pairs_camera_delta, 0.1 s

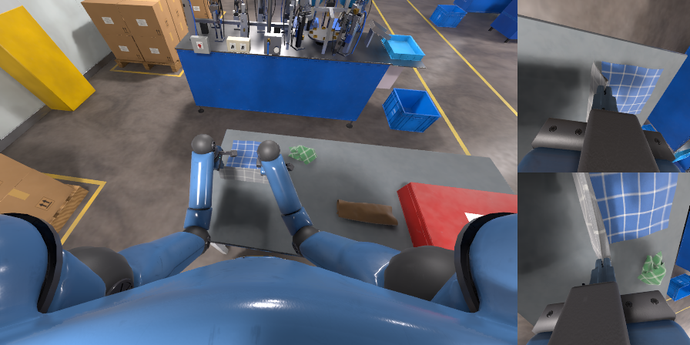R 41 -8 795, 4 28 96, 13 -95 28, 2. L -180 -33 810, 5 28 96, 13 -95 27, 2. Base. Head 0 58. Camera 1616, 0 -53 -85

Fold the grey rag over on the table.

R: position x=+0 y=+1 z=+0 rotation rx=+0.0 ry=+0.2 rz=+0.0 grip=-2 | L: position x=-1 y=+1 z=+0 rotation rx=+0.0 ry=-0.2 rz=+0.0 grip=-1 | base forward=+0 left=+0 turn_left=+0.0
